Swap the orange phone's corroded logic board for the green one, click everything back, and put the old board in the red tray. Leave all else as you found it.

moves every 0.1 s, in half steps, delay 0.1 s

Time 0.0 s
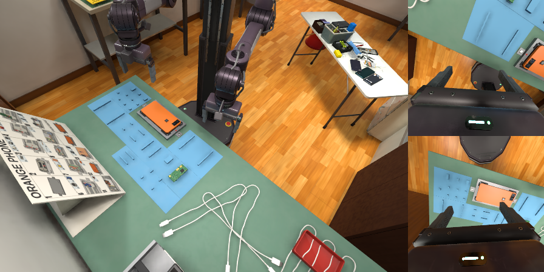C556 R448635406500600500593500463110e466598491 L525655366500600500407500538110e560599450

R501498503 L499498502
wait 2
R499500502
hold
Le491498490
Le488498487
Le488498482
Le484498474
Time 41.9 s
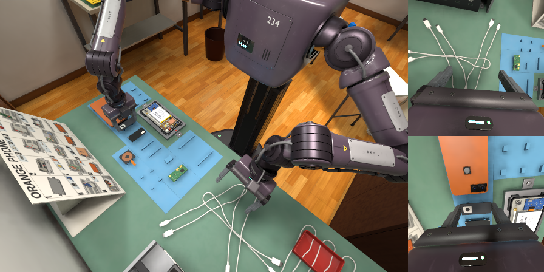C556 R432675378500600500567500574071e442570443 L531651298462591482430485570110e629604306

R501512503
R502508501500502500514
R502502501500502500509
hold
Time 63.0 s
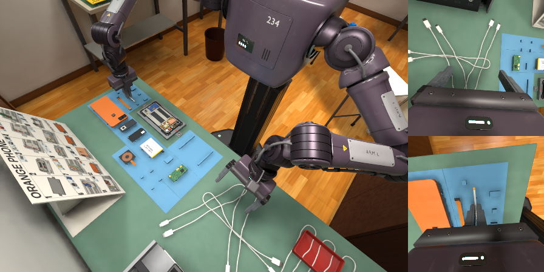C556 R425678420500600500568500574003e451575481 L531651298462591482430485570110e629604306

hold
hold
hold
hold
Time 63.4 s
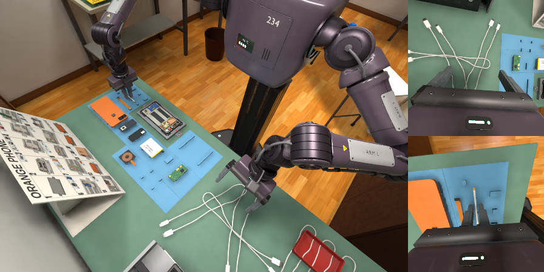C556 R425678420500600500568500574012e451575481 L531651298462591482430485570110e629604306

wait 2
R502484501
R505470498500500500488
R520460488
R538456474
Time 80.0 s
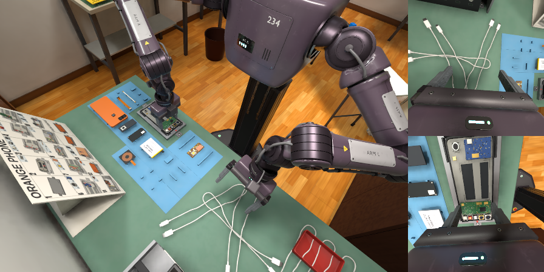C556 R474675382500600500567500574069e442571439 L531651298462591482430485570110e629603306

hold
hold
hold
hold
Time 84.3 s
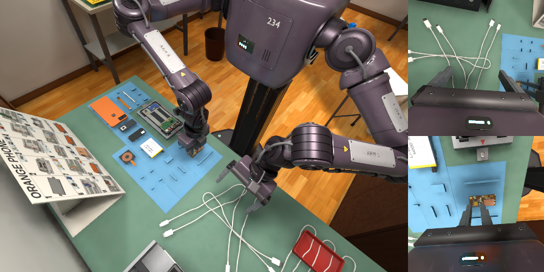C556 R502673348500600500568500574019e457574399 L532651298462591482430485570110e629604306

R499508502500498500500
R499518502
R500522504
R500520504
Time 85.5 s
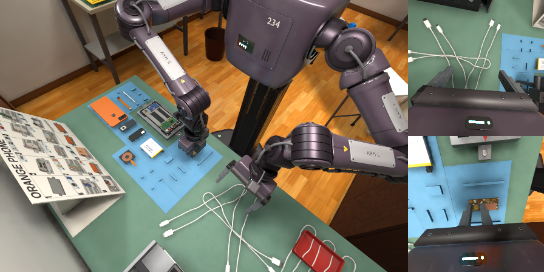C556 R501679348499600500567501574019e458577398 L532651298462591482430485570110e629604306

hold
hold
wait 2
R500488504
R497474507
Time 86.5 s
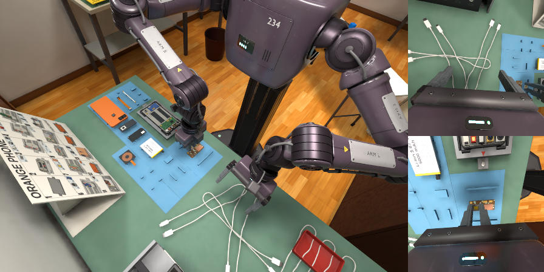C556 R498671352499600500567501574015e454573403 L532651298462591482430485570110e629604306

R430494569
R429500571
R432500570
R438500566
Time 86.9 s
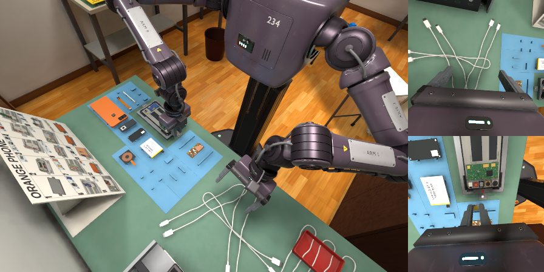C556 R483669367500600500567500574015e445569422 L531651298462591482430485570110e629603306

R453506548
R471512529
R488516515e499502508
R499516504499502502500
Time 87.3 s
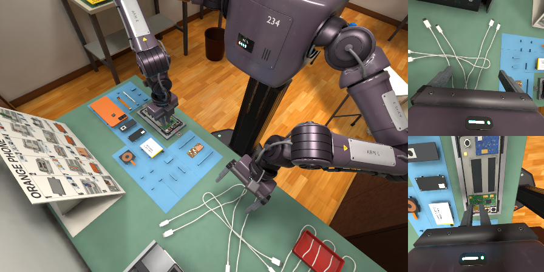C556 R472670377500600500567500574015e442569437 L531651298462591482430485570110e629603306

hold
hold
hold
hold
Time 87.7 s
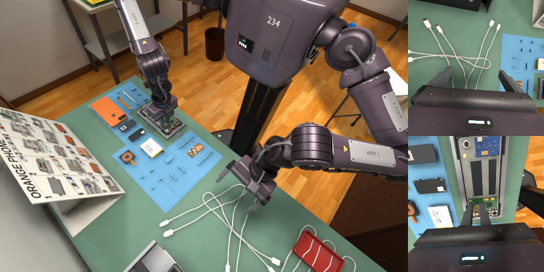C556 R472672378499600500568501574015e442570436 L531651298462591482430485570110e629604306

R499506502
R500510500
R502508501
R501504503500500500514
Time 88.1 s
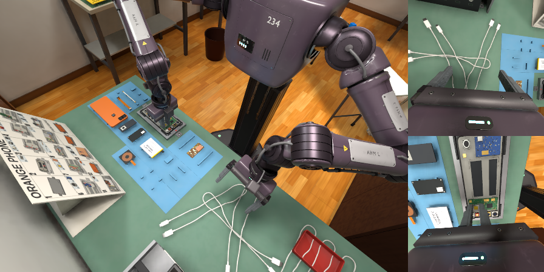C556 R472674378499600500568501574015e442570436 L532651298462591482430485570110e629604306

R501502503500500500503
hold
hold
hold
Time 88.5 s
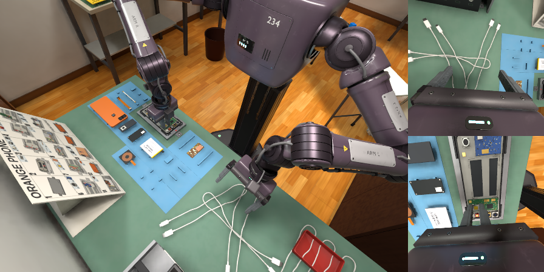C556 R472674378499600500568501574015e442571436 L531651298462591482430485570110e629604306

hold
hold
R499494502
R498490499
R492492493
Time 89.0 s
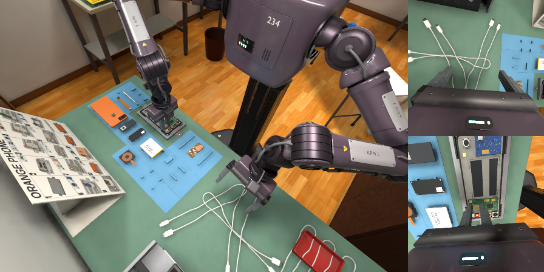C556 R472674377499600500568501574018e442571436 L531651298462591482430485570110e629604306

R488496487
R491500490
R495504496
R500506500
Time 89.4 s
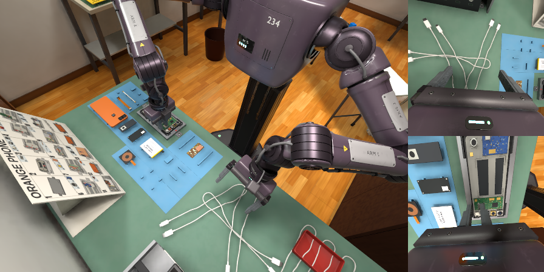C556 R469673375499600500568501574018e442570435 L531651298462591482430485570110e629604306

R501506503
R501506503
R501506503
hold
hold
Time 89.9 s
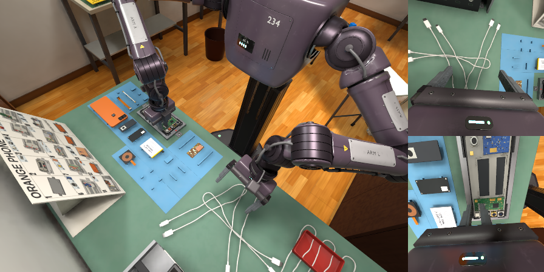C556 R470674375499600500568501574018e442571434 L532651298462591482430485570110e629603306

R499494502
R502482501500500500512
R517470494
R536470484
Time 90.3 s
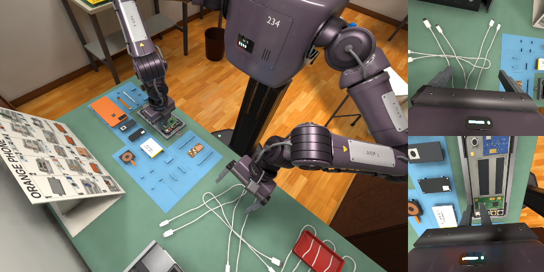C556 R470672375499600500568500574018e442570435 L531651298462591482430485570110e629604306

R559482472e510492448
R578492460e520500422
R587498455e525508415
R589498455e532510414
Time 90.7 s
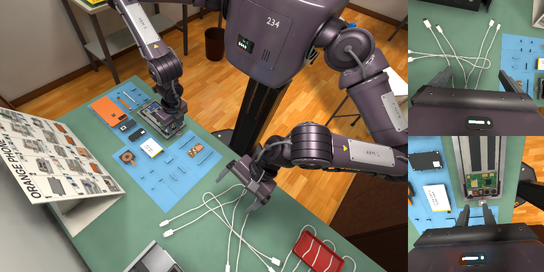C556 R484669367499600500568501574030e445569424 L532651298462591482430485570110e629604306

R588498457e538506416
R585502458
R569508467
R547514478498498499500
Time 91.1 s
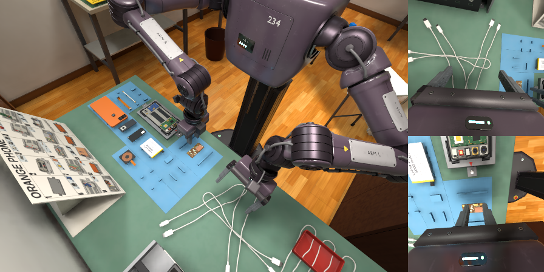C556 R503669357499600500567500574030e453571405 L532651298462591482430485570110e629603306

R523516490
R504516500
R499510504
R499506502
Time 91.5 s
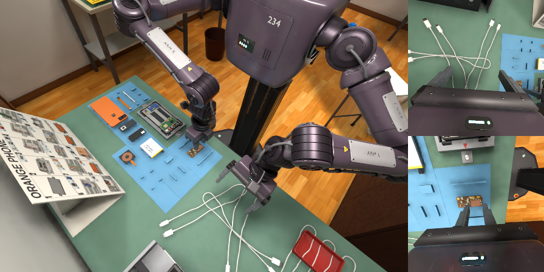C556 R507673355499600500567501574030e457574399 L532651298462591482430485570110e629603306

hold
hold
hold
hold
R501508503
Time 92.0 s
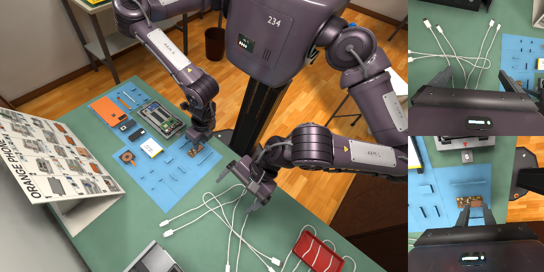C556 R507673354499600500567501574030e457575399 L532651298462591482430485570110e629603306

R501518503
R499522502
R499520502
R501514503
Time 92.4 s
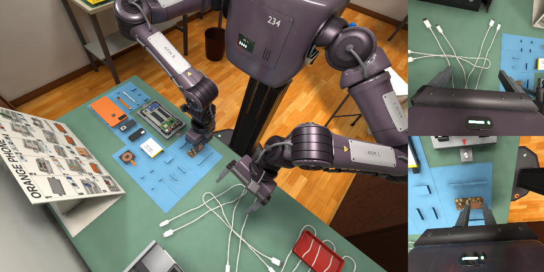C556 R507677354499600500567501574030e457577399 L532651298462591482430485570110e629603306

hold
R499500502
hold
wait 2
R501498503500502500486
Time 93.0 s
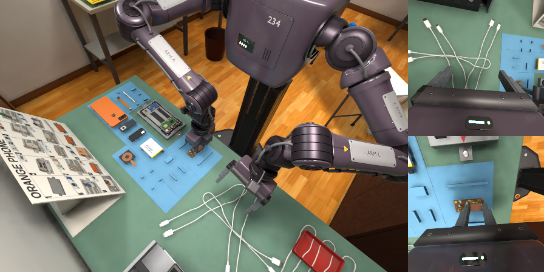C556 R507679354499600500567501574030e458578398 L532651298462591482430485570110e629603306

hold
hold
hold
hold
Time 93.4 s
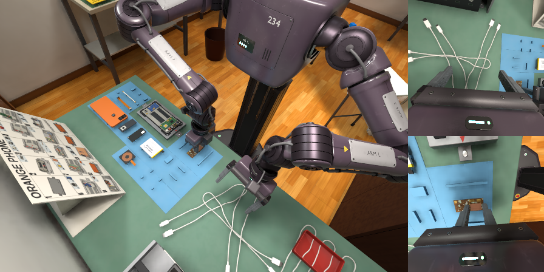C556 R507679354499600500568501574026e458578398 L532651298462591482430485570110e629603306

hold
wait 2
R499488504
R495474507
R484460519
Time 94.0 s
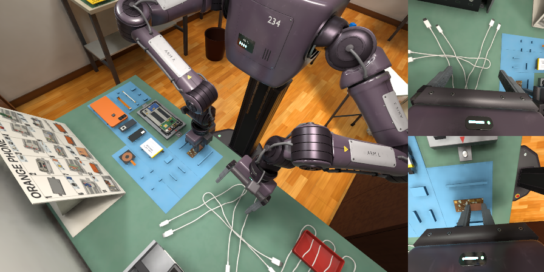C556 R507678354499600500568501574025e458578399 L532651298462591482430485570110e629603306

R469454535e472466538 Le497502497
R450466551e461468560
R435482567e455482581
R429492571e458488591
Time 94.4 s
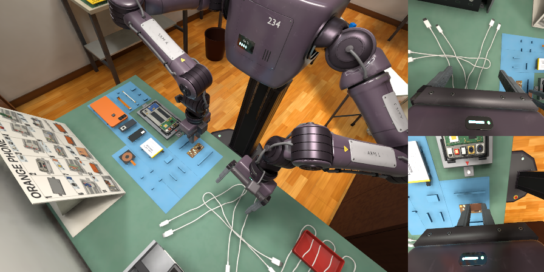C556 R500669361499600499568501574025e451571408 L532651298462591482430485570110e629603305

R429498571e466490592
R432500570e474494593
R438502566e483496588
R453506548
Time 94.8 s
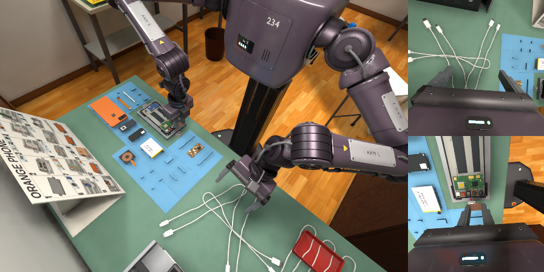C556 R485669377500600499568501574025e443569429 L531651298462591482430485570110e629604305

R473512530
R488516515
R497516503
hold
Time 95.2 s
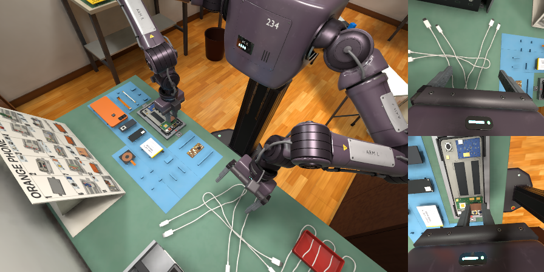C556 R478671384500600500568501574025e442570440 L531651298462591482430485570110e629604305

hold
hold
hold
R501506503
R502510501
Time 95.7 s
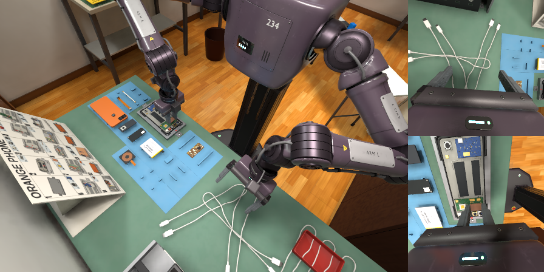C556 R478672384499600500568501574025e442570439 L531651298462591482430485570110e629604305

R500508500
R499504502500500500515
R501502503500500500503
hold
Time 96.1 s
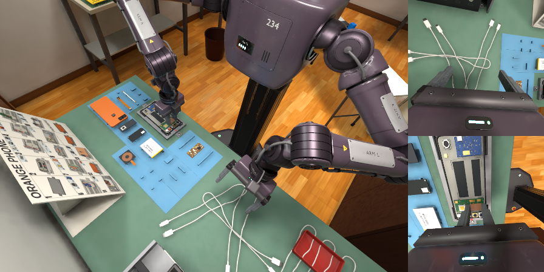C556 R478674384500600500568500574025e442571439 L531651298462591482430485570110e629604305

hold
hold
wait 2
R503494503
R504490506
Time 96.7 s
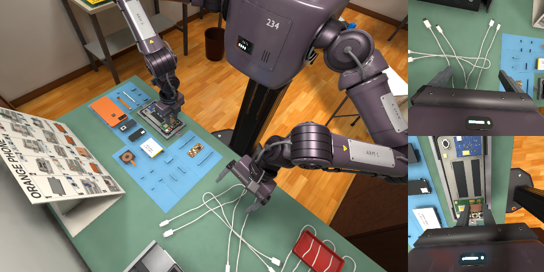C556 R478674384500600500568500574028e442571439 L531651298462591482430485570110e629604305

R511492515
R517498522
R514500519
R506502511
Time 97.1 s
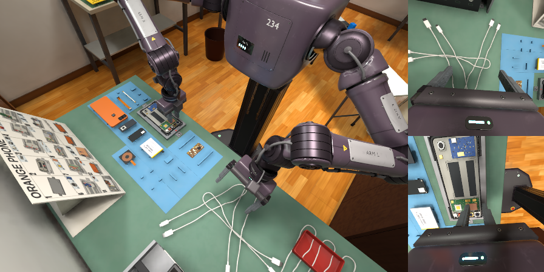C556 R480673386500600500568501574028e442571440 L531651298462591482430485570110e629604305

R502506505
R500506500
R500506500
R501506503
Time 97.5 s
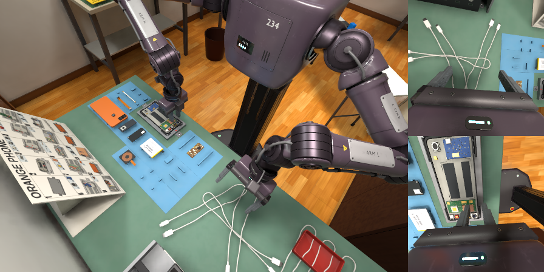C556 R481674387500600500568500574028e442572440 L531651298462591482430485570110e629604305

hold
hold
R502494501
R499482504500500500484
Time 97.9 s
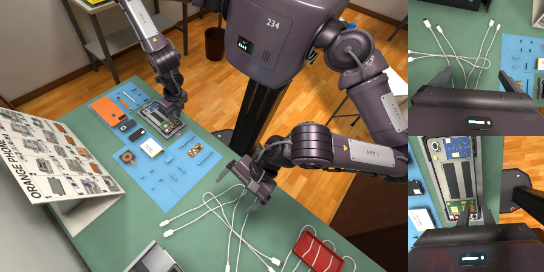C556 R481674387499600500568501574028e442572440 L532651298462591482430485570110e629604305

R486472509
R470470521
R446480534
R424492545e507494585
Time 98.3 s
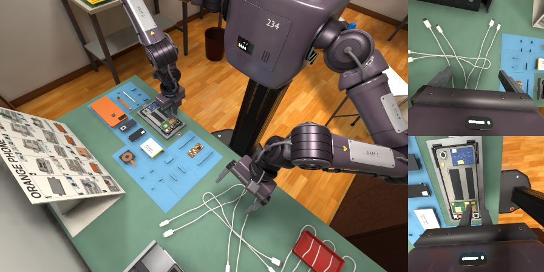C556 R477670389499600500568501574012e442570446 L532651298462591482430485570110e629604305

R415498552e513496587
R415500552
R414500550
R416500551
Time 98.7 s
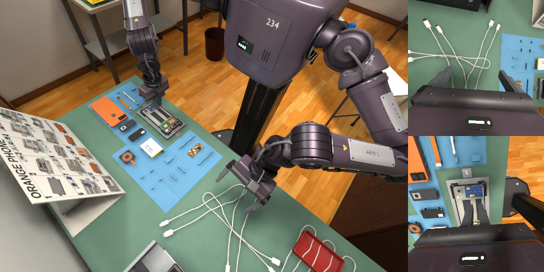C556 R459669400500600499568501574012e445570466 L531651298462591482430485570110e629604305

R416498551
R416498551
R416498549
R421500548
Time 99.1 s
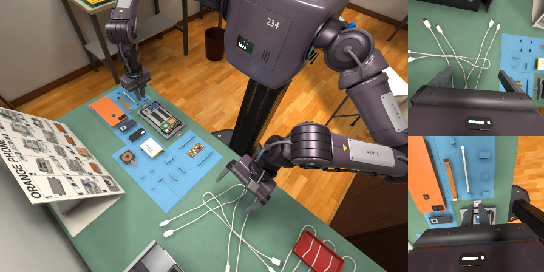C556 R440669411500600499568501574012e450572479 L531651298462591482430485570110e629604305

R438504538
R456508525
R478510513
R494512504
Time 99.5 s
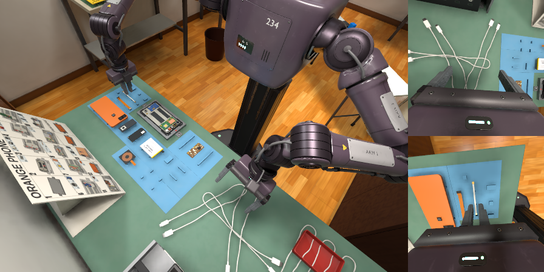C556 R426670419500600499568501574012e452573483 L531651298462591482430485570110e629604305

R502510501
hold
R502500501
R502500501
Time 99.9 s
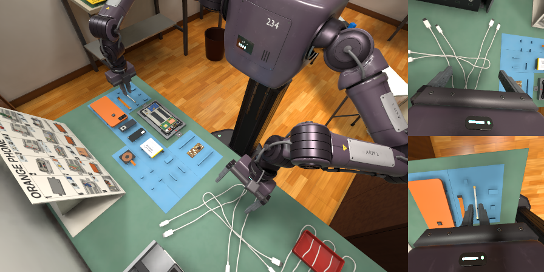C556 R425672420500600500568501574012e452574483 L531651298462591482430485570110e629604305

hold
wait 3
R504498500
hold
R503498499
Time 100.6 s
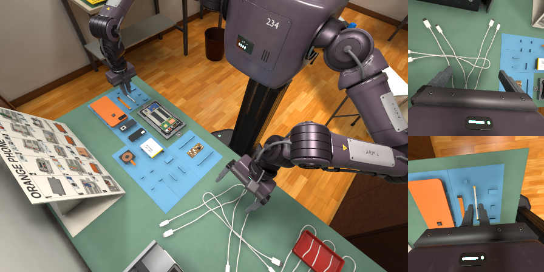C556 R425672420499600500568501574012e452574482 L531651298462591482430485570110e629604305

hold
hold
hold
R502508501
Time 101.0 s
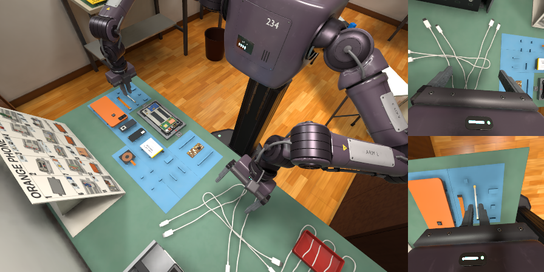C556 R425672419499600500568501574012e452574482 L531651298462591482430485570110e629604305

R502516501
R502520501
R502520501
R502514501
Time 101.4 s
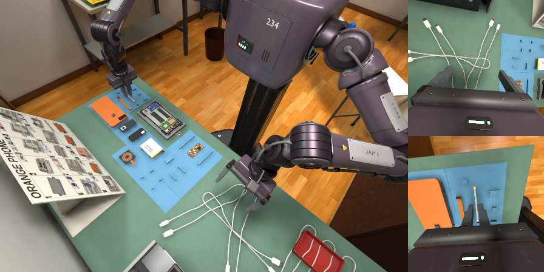C556 R425676419499600500568501574012e451574481 L531651298462591482430485570110e629604305

hold
R504500501
R504498501500502500488
hold
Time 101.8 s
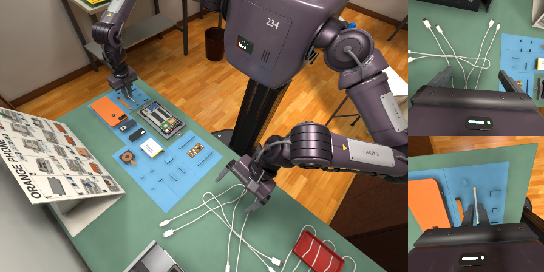C556 R425678419499600500568501574012e451574481 L531651298462591482430485570110e629604305

R502498501500500500500
hold
hold
hold
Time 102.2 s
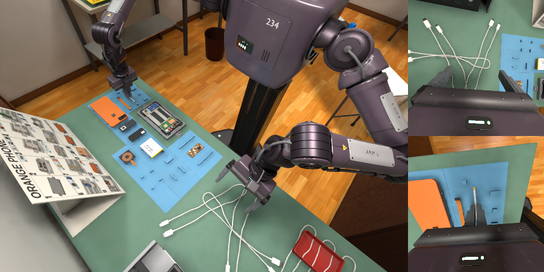C556 R425678419500600500568500573003e451574481 L531651298462591482430485570110e629604305

hold
R502494501
R502490501
R502484501
R502482501
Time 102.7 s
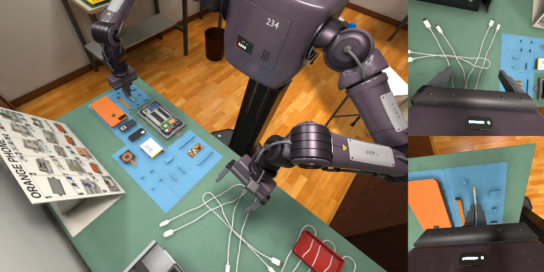C556 R425676420500600500568500573003e451574481 L531651298462591482430485570110e629604305

R503488499
R503494499
hold
hold
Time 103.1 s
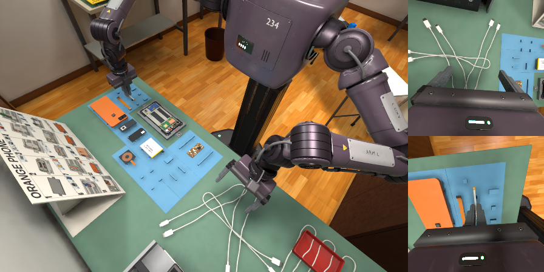C556 R425674419500600500568500573003e451574482 L531651298462591482430485570110e629604305

R512488492
R526478478
R545472457
R559472444
